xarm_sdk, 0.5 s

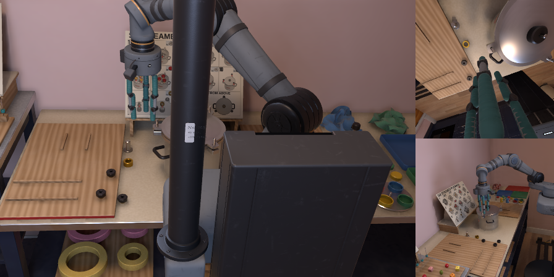R 530 245 227, 0 -1 -100, 36 -93 1, 48. Base. Camera -600 219 864, 83 -12 -54, -11 -99 7
arm.set_servo_cartesian([529.7, 244.8, 226.8, 179.7, 0.3, 21.0])
arm.set_gripper_position(321)
base.move(0.0, 0.0, 0.0)

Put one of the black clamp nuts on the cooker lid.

arm.set_servo_cartesian([512.8, 321.5, 160.8, 180.0, -0.1, 27.1])
base.move(0.0, 0.3, 0.0)
